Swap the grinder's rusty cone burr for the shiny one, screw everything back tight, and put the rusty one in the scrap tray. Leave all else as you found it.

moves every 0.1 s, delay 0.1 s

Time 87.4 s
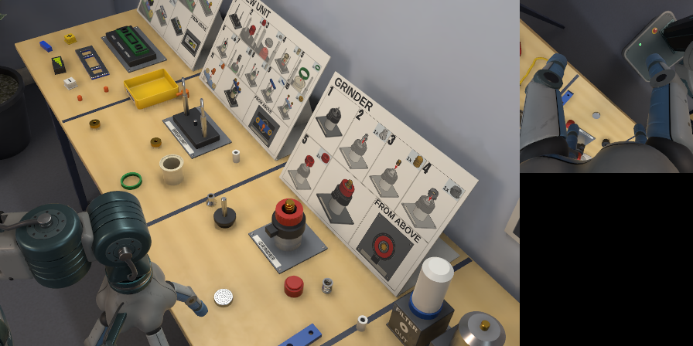C545 R457703363500600500445500583161t500407658i593500658m500593658r407500658e387647361

hold
R500497500
R500491500e500491500
R500483500e500482500
R500475500e500477500
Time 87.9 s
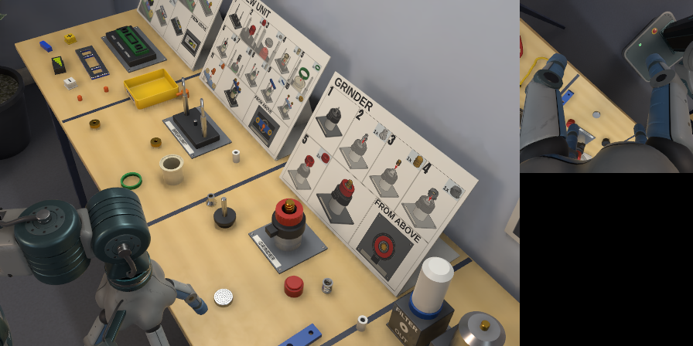C545 R457701363500600500445500583161t500407658i593500658m500593658r407500658e387646361

R500471500e499477502
R500472501e499477502
R499476501e500478500
R500477500e502479499
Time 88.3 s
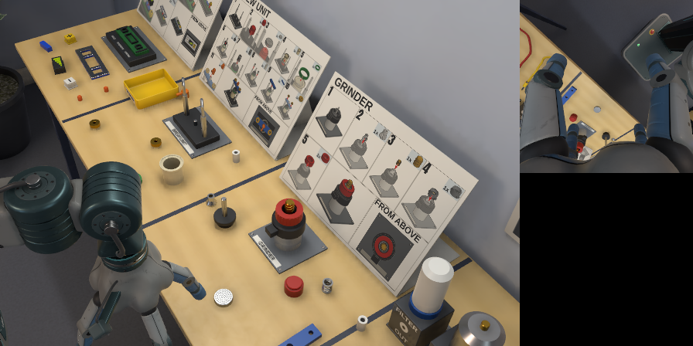C545 R457690364500600500445500583161t500407658i593500658m500593658r407500658e386636362

R500478499e501479501
R500482500e501479501
R500489501e502483498
Re504492497
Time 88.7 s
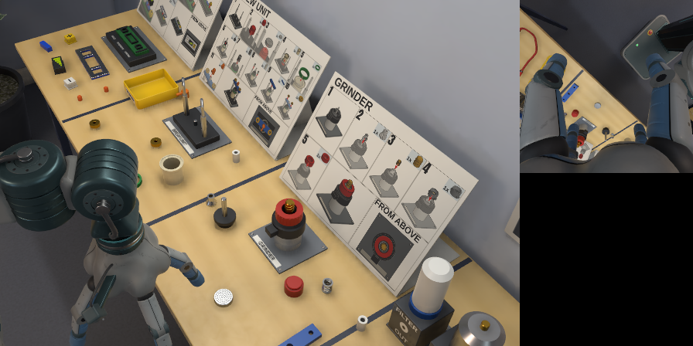C545 R458682364500600500445500583161t500407658i593500658m500593658r407500658e386627362

hold
hold
hold
hold
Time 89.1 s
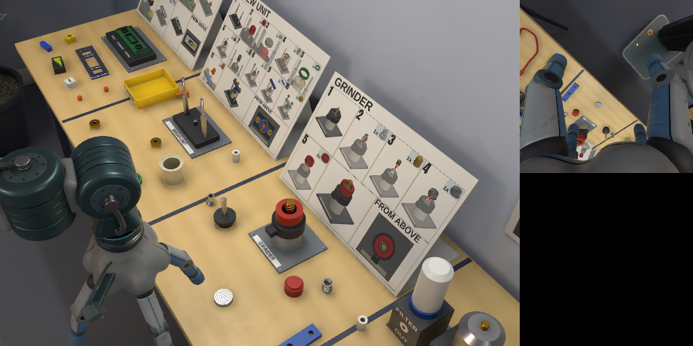C545 R458681364500600500445500583161t500407658i593500658m500593658r407500658e387625361

B501500501
B508500506
R500500500 B520500514
B532501523
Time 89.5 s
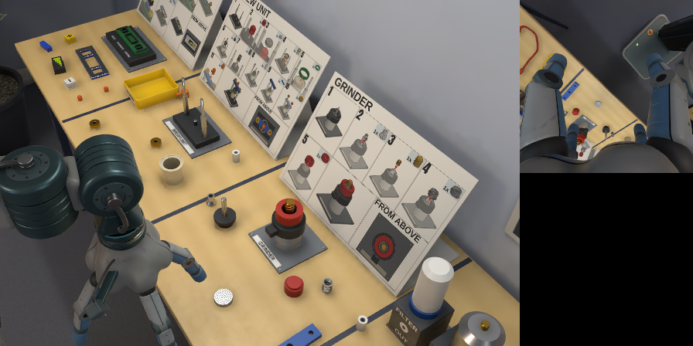C545 R459681366500600500444500583161t500407658i593500658m500593658r407500658e388625362

B543501532
B552502537
R501500502 B558502541
B561502543
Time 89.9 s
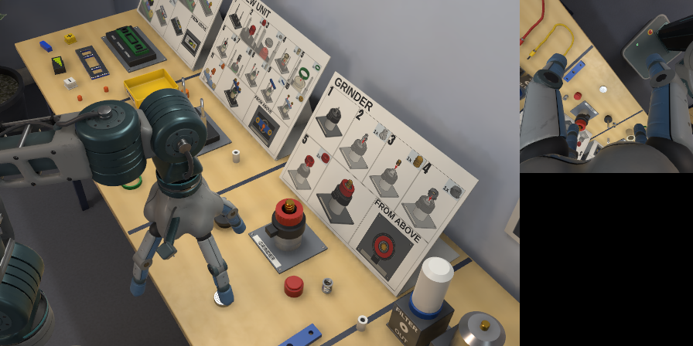C545 R476681391500600500436500577161t500407658i593500658m500593658r407500658e404625378

B561503543
B558502542
B552502535
B544501529
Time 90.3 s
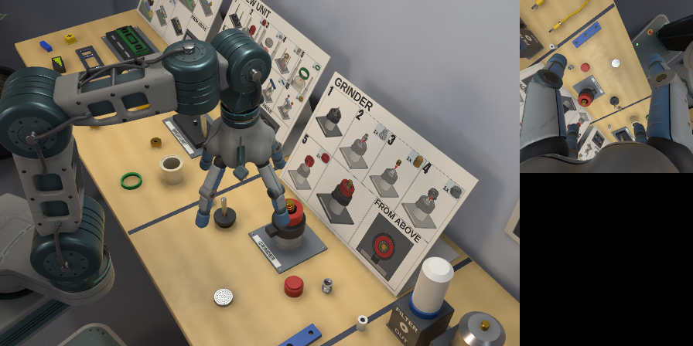C545 R495681425500600500426500568161t500407658i593500658m500593658r407500658e425625403

B533501523
B520501514
R499499497 B508500505
hold
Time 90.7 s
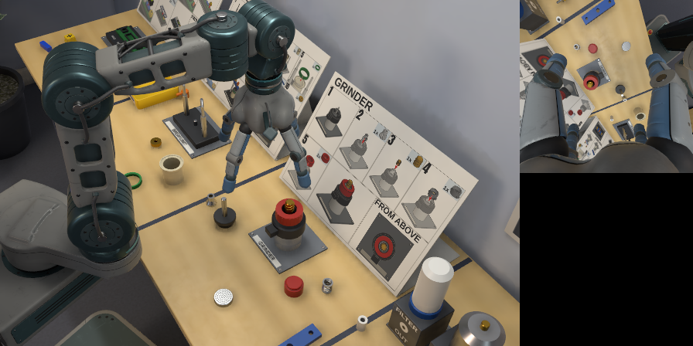C545 R502681442500600500422500563161t500407658i593500658m500593658r407500658e435625418

hold
hold
hold
hold
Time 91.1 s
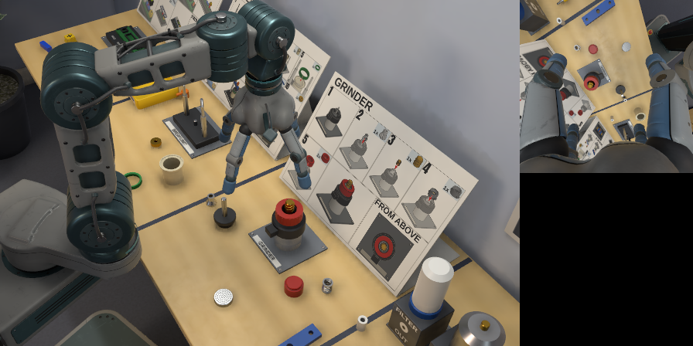C545 R502681441500600500423500563161t500407658i593500658m500593658r407500658e435625418

R507502507500513500500t500503500i497500500m500497500r503500500e512502493
R513504515500527500500t500506502i491500503m500491503r509500503e521504491
R515508515500541500500t500504500i496500500m500496500r504500500e522506492
R512510514500551500500t500503499i497500499m500497499r503500499e515507496
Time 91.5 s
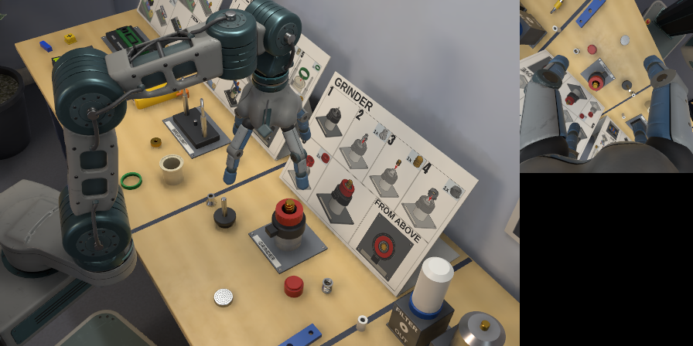C545 R505682445500600500442500581158t500411659i588500659m500588659r412500659e440626416

R510512512500557499500t500502498e509505504
R509513511500558499500t500504499i497500499m500497499r503500499e506503509
R509513511500557499500t500505500i496500500m500496500r504500500e506501509
R508513509500557499500t500506501i495500500m500495500r505500500e506501508
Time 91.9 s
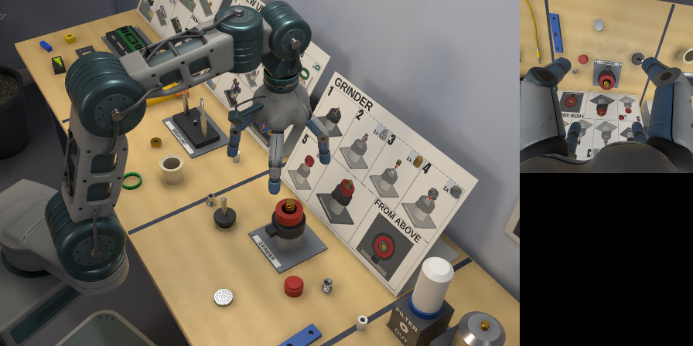C545 R509687450500600500520500598151t500415657i585500658m500585658r415500658e445628417

R506514507500557500500t500506500i495500500m500495500r505500500e505500507
R506515507501558500500t500505500i490500500m500490500r510500500e505501506
R506515506501558499500t500505500i496500500m500496500r504500500e505501505
R505515505500558500500t500505500i496500500m500496500r504500500
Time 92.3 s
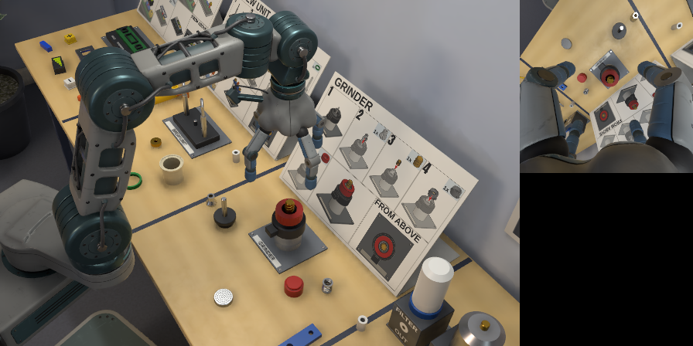C545 R512693453500600500587500549136t500422657i577500658m500577658r423500658e447628421

R505516504500558500500t500505500i496500500m500496500r504500500
R505518505500557500500t500505500
R503517504500557499500t500505500i496500500m500496500r504500500
R502517503500558499500t500505500i490500500m500491500r509500500
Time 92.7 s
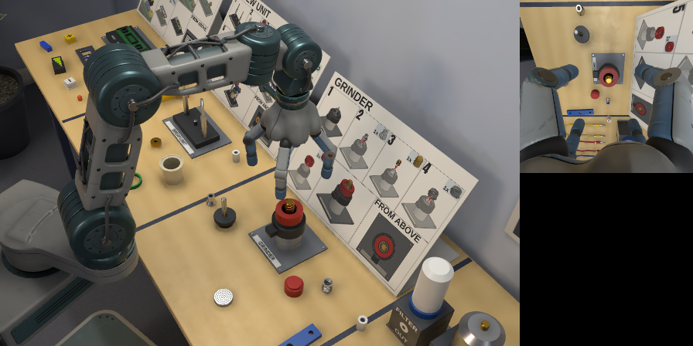C545 R514701455500600499595500467126t500429657i573500658m500573658r427500658e450629424

R502517503501558499500t500505500i496500500m500496500r504500500
R503517502501558500500t500505500i496500500m500491500r509500500e504501503
R502517502501558500500t500505500i496500500m500496500r504500500e505501503
R501518502500557500500t500505500i490500500m500491500r509500500e504501504
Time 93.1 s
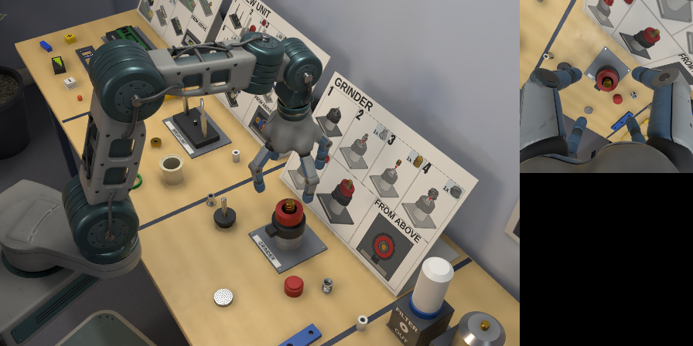C545 R515708457500600500537500407112t500435657i567500658m500566658r435500658e451629426

R501519503500556500500t500505500i496500500m500495500r505500500
R501520502500552500500t500505500i496500500m500496500r504500500
R500521500500538499500t500505500i495500500m500495500r505500500
R499519500500523499500t500505500
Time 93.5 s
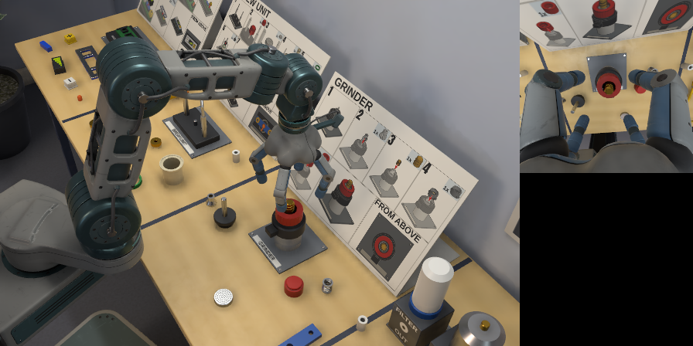C545 R516716458500600500462500408099t500441657i561500658m500560658r440500658e453629429

R499512500500510500500i495500500m500496500r504500500
Rt500504500i495500500m500495500r505500500
Rt500507499i489500498m500489498r511500498
Rt500499500i499500500m500499500r501500500
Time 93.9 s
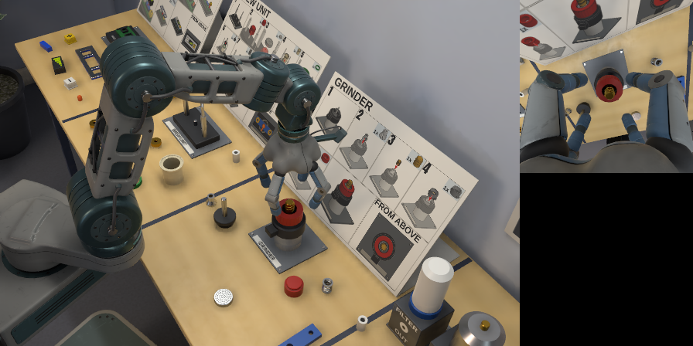C545 R516721457500600500449500414088t500447657i554500658m500554658r446500658e454630430

Rt500497500
R501504499t500500501i501500501m500501501r499500501
R501512497i499500500m500499500r501500500
R501519496t500505500i495500500m500495500r505500500
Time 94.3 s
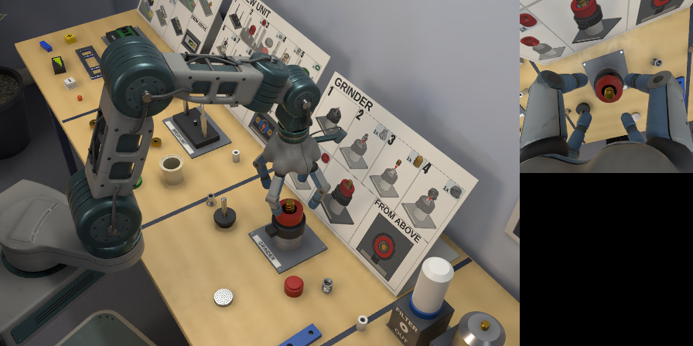C545 R516722457500600500449500414086t500447658i553500658m500552658r448500658e454630430

R501521496t500503499i496500499m500496499r504500499
R501520497t500509498i485500497m500485497r515500497
R500517499t500503499i496500499m500496499r504500499
R500512500t500509499i487500498m500487498r513500498
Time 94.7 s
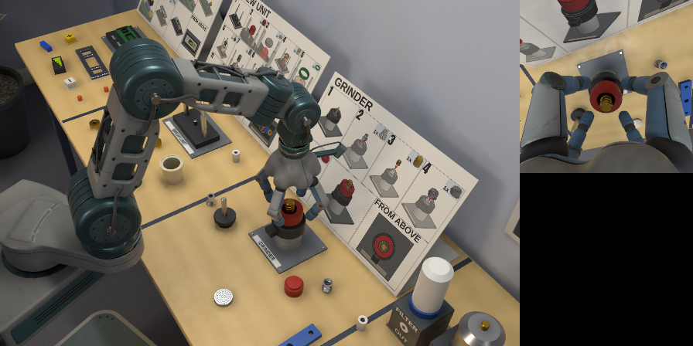C545 R516730456500600500449500414069t500455656i543500656m500543656r457500656e457631431

R500506501t500502501i498500501m500499501r501500501
R500502500t500510501i491500501m500491501r509500501
Rt500510502i492500502m500504502r496500502
Rt500505500i497500500m500499500r501500500
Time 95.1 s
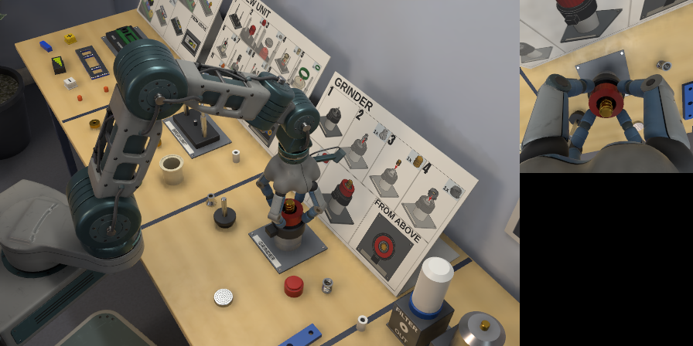C545 R516733456500600500449500414057t500462657i536500657m500538657r462500657e459632431

Rt500506497i487500495m500484495r516500495
Rt500515492i474500487m500470488r531500488
R500500500500496499500t500520490i467500482m500465483r536500483
R500500500500476499500
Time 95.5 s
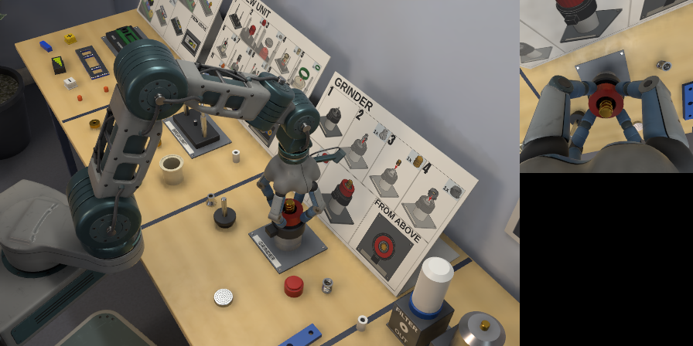C545 R516733456500600500450500413052t500465656i534500656m500536657r463500657e459632431

R500499500500455500500i468500483m500467484
R500499500500444500500r534500484e501503493
R499499500500441500500
R499499500501440500500
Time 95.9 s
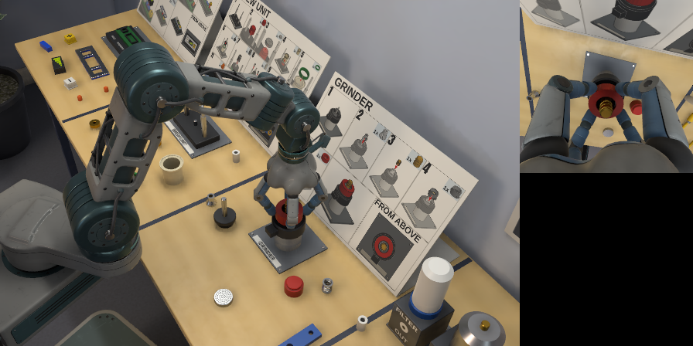C545 R516733456500600500512500401051t500466656i533500656m500536656r463500657e459632430

R499499500501441500500
R499499500501441500500
R499499500500441500500
R499499499500441500500
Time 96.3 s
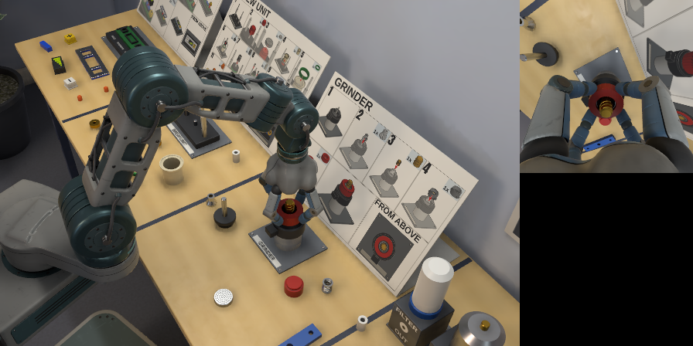C545 R516733456500600500584500445051t500466656i533500656m500536656r463500657e459633429

R499499499500441500500e499503493
R499499499500441500500
R499499498500441500500
R499499498500441501500
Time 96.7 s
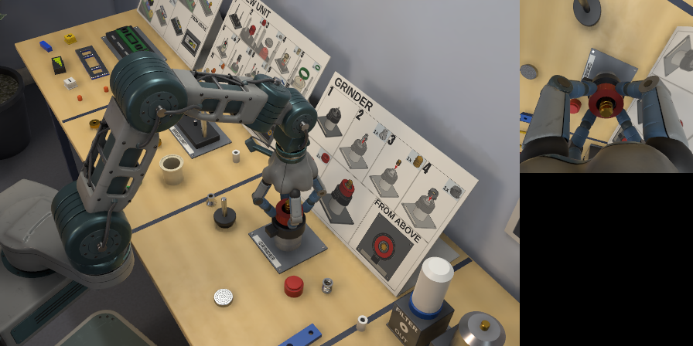C545 R515733456501600500596499528051t500466656i533500656m500536656r463500657e458634427

R499499498500441501500t500518492i468499483m501467484r534499483
R500499498500441500500i468499483m501467484r534499483
R500499498500442500500i468499483m501467484r534499484
R500499498499442500500i468499483m501467484r534498484e499504496
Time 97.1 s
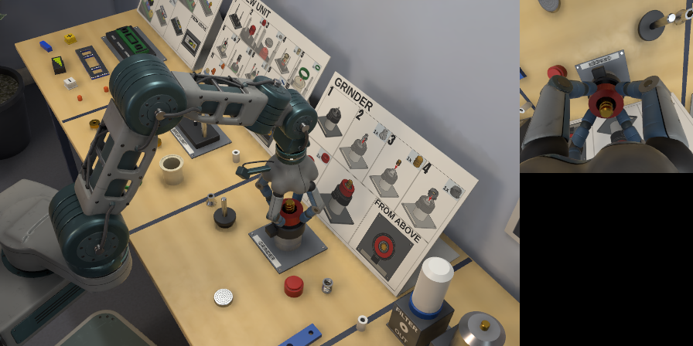C545 R515733456501600501541499591051t500466655i533500656m500536656r463500657e458634425

R500499498499441500500i468498483m502467484r534498484
R500499498499441500500i468498483m502467484r534498484
R501499498499441500500t500518493i468498483m502467484r534498484
R501499498499441500500i468498483m502467484r534498484
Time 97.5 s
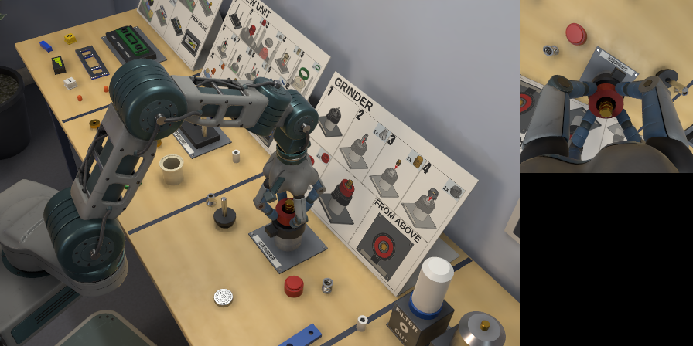C545 R515733455500600501457500590051t500466655i533500656m500536656r463500657e458636424

R501499499499441500500i468498483m502467484r534498484
R501499499500441499500i468498483m502467484r534498484
R501499499500445499500t500514495i475498488m502474489r526498489e499503497
R501499499499464499500t500505498i491499497m501491497r509499497
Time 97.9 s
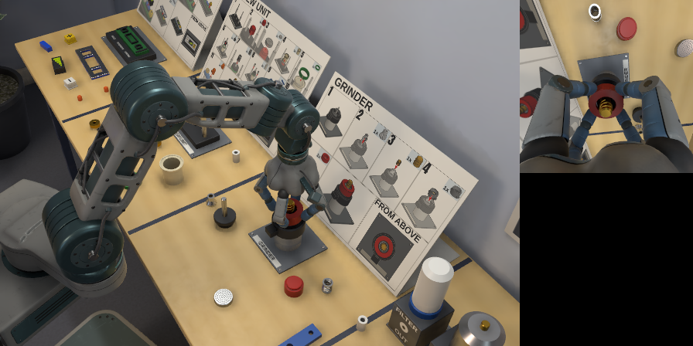C545 R516733455500600501404500526051t500466656i533500656m500536656r463500657e458636424

R500499499499484500500t500499500i501500500m500501500r499500500
R500499499500495500500t500497500i503500500m500503500r497500500
R500499499500501499500t500496500i505500500m500505500r496500500
R500500500500521499500t500493500i509500500m500506500r495500500
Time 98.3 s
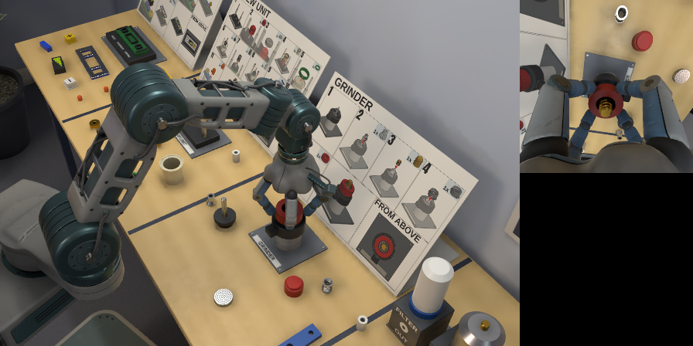C545 R516732455500600500400500502057t500463656i536500656m500539657r460500657e458637423

R500500501500543500500t500494501r495500500
R500500501500554500500i505500501m500503501r498500501
R499500501500555500500
R499500500500555500500t500499501e500501500
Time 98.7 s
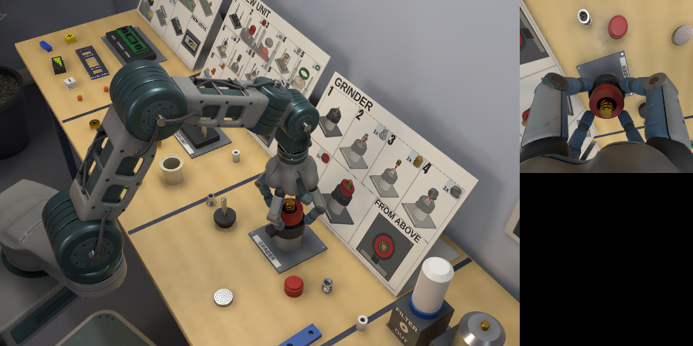C545 R516732455501600500419501559069t500456657i544500657m500544657r455500657e458636424

R500500500501556500500
R500500500501556500500
R500500501500556501500
R500500501500556501500
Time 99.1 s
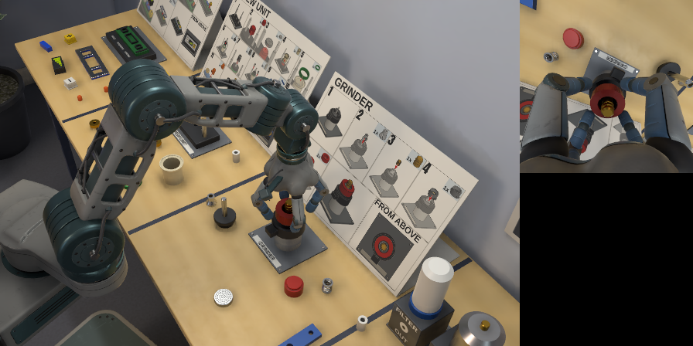C545 R516732455501600500488500599070t500455658i544500657m500545658r455500658e458636424

R500500500500556500500
R500500500500555500500
R500500501501555500500
R500500500501556500500e500500500
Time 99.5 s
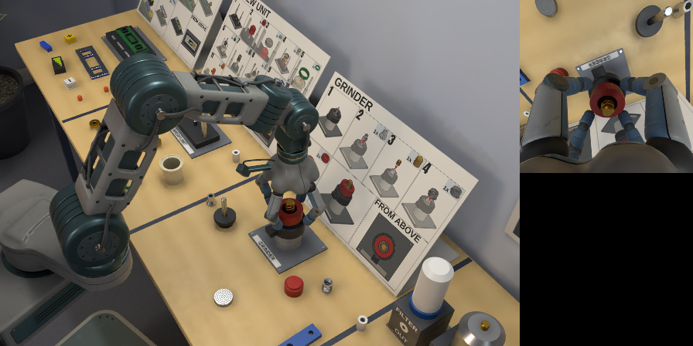C545 R516733455500600500564500577070t500455658i544500657m500545658r455500658e458634426

R500500499500556500500
R500499499500556500500
R500499501500555500500
R500500500501555500500
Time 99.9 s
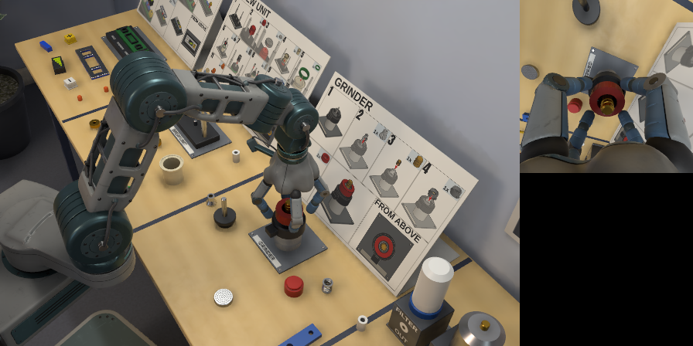C545 R516732455501600500600499505070t500455658i544500657m500545658r455500658e458634427

R500500500501556500500e501499500
R500500500500556500500
R500500500500555500500
R500500501501555500500
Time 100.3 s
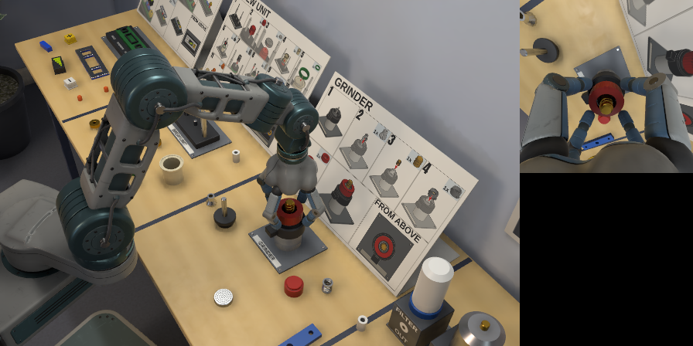C545 R516732455500600500572499431070t500455658i544500657m500545658r455500658e458633428

R499500500501556500500
R499500500500556500500
R500500500500552500500t500506500i494500500m500494500r507500500e500499502
R500500501500534500500t500512500i488500500m500488500r513500500
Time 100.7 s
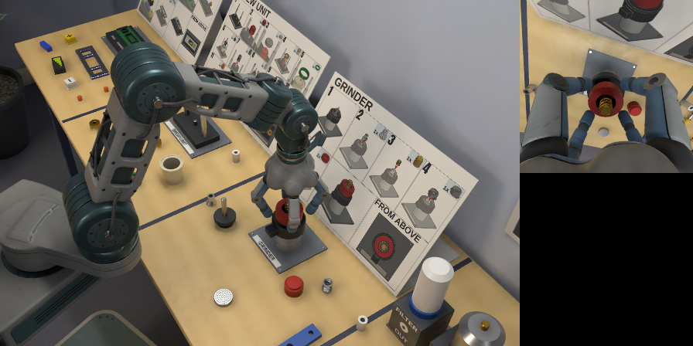C545 R516732456501600500500500400070t500456658i544500657m500544658r456500658e458632429

R500500500500515500500t500512500i488500500m500487500r513500500
Rt500503499i496500499m500495499r505500498
R500500499t500511495i484500493m500485493r518500492
Rt500519491i471500486m500472486r530500485
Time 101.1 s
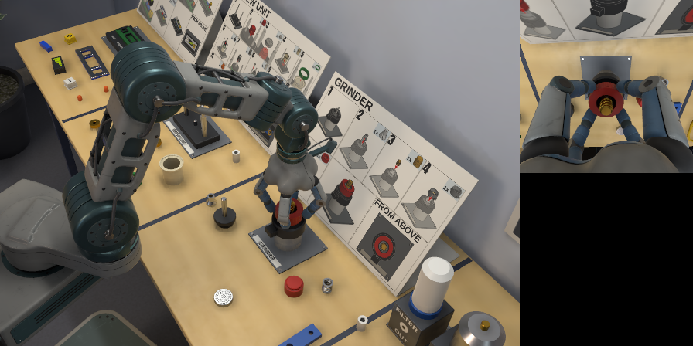C545 R516732456500600500478500403054t500463658i537500658m500536658r463500658e458632430

R501499500500500500500t500523489i467500483m500468483r535500482
Rt500523490i467500483m500468484r535500482
Ri467500483m500468484
R500498499500488500500t500520492i470500486m500471486r532500484
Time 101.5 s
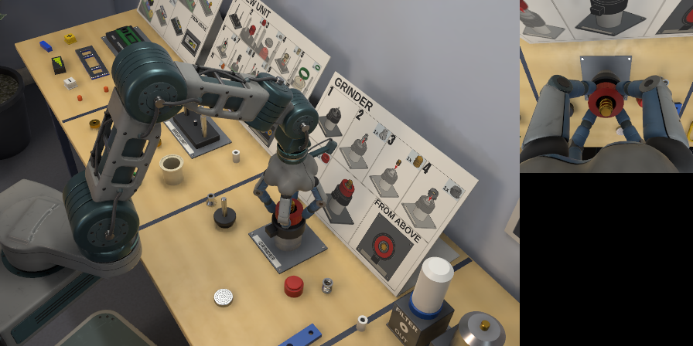C545 R516733456500600500478500403051t500464656i535500656m500534657r465500657e458632430

R501498499500466500500t500518493i473500488m500473488r529500486
R501498499500451500500t500517494i474500489m500475489r528500488
R501498499500445500500t500516494i476499490m500477490r526499488
R501498500500444500500i477499490m500478490r525499489
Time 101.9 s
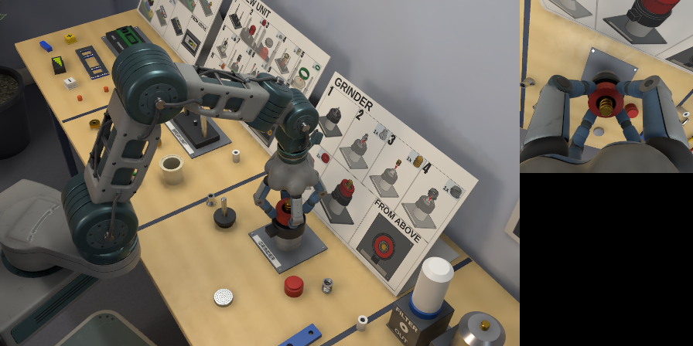C545 R516733456500600500528500404052t500464656i535500657m500534657r465500657e458632429

R501499500500444500500t500515495i477499491m500478491
R501499499500444500500i478499491m500479491r524499490e500504493
R501498499500444500500
R501499499500444500500i478499491r524499490
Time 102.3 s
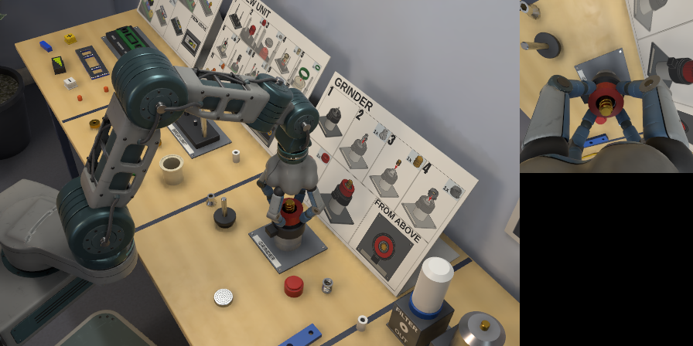C545 R516733456500600500589500455052t500464657i535500657m500534657r465500657e459633428

R500499500500444500500i478499491m500480492r523499490
R500498499500444500500i478499491r523499490
R500498499500444500500t500514495i478499491r523499490
R500498500500445500500i478499491r523499490
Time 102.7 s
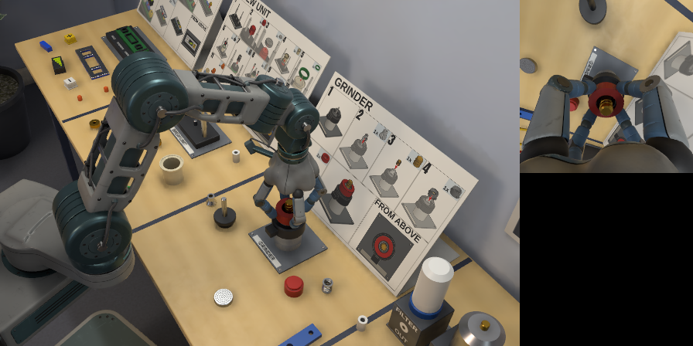C545 R516733456500600500594500534052t500464657i536500657m500535657r465500657e459634426

R500498500500445500500i478499491r523499490
R500499500499445499500i478498491r523498490
R500499500499444499500i478498491r523498491e498504496
R500499499500444500500i478498491r523498491
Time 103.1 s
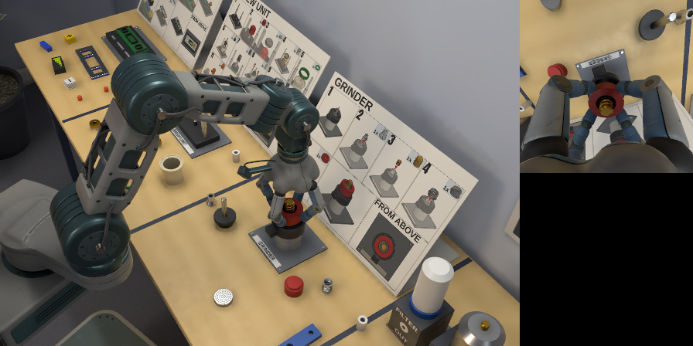C545 R516733456500600500540500592052t500464656i536500657m500535657r465500657e459634426

R500499499500445500500i478498491r523498490
R500499500500445499500i478498491r523498490
R500499500500444499500i478498491r523498490
R500499500500444500500i478498491r523498490
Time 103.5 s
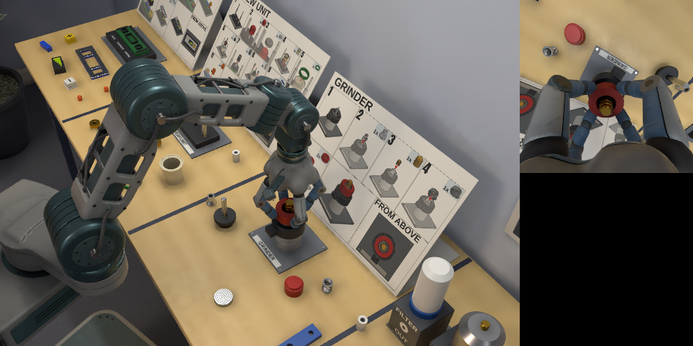C545 R516732456500600501461500592052t500464656i536500657m500535657r465500657e458636425

R501499500499445500500i478498491r523498490
R501499500500445499500i478498491r523498490
R500498499500445499500i478498491r523498490
R501498499500456499500t500507498i489499496m500490496r512499496e498503497
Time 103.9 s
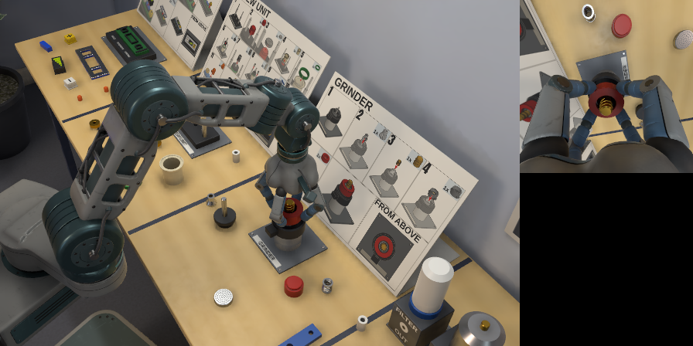C545 R516732456500600500406500535052t500464656i535500657m500535657r465500657e459636424

R501499500500476500500t500501500i501500500m500501500r501500500
R501499500500491499500t500498500i502500500m500502500r498500500
R501499500500496499500t500496500i504500500m500504500r496500500
R500499500500509500500t500493500i506500500m500506500r493500500
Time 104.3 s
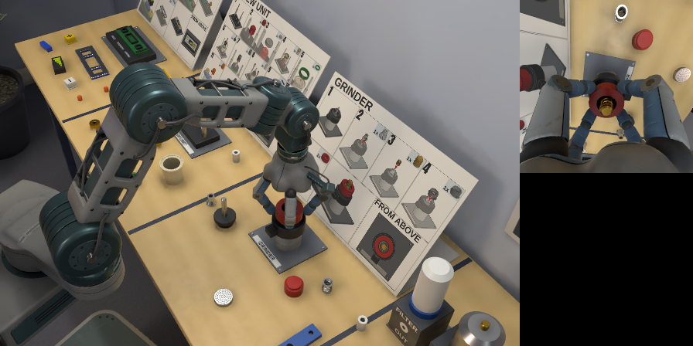C545 R516732456501600500400501502057t500462657i538500657m500538657r462500657e458637424

R500500499500533500500i506500500m500507500
R500501500500550500500m500505500
R499500501501555500500t500499501
R499500500501555500500i501500501r499500500
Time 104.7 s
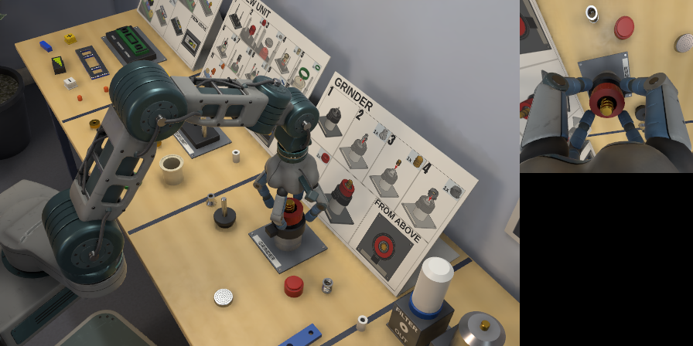C545 R516732456501600500414501550070t500456657i544500657m500545657r456500658e458636424

R500500500500555501500e501500500
R500500500500556501500
R500500500500556500500
R500500500500555500500
